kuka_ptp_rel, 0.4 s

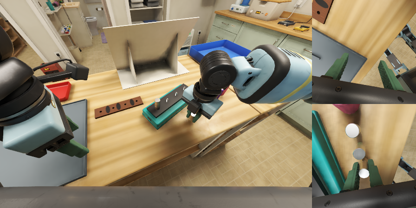R joints 123 39 -87 119 92 -92 -52, 437 -143 31, 0 0 -100, -75 -66 0, 19. L joints 151 51 -88 140 -60 91 42, 306 184 145, 0 0 -100, -75 -66 0, 66. Torso joints 326. Base. Head 0 51. Camera 216 0 381, 63 0 -77, 0 -100 0

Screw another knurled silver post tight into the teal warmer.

R: PTP_REL {A1 5.54, A2 -1.32, A3 4.02, A4 -2.05, A5 6.99, A6 -4.45, A7 -10.51}
R: GRIP(13.2)
L: PTP_REL {A1 -0.10, A2 -0.02, A3 -0.08, A4 -0.03, A5 -0.12, A6 -0.04, A7 -0.03}
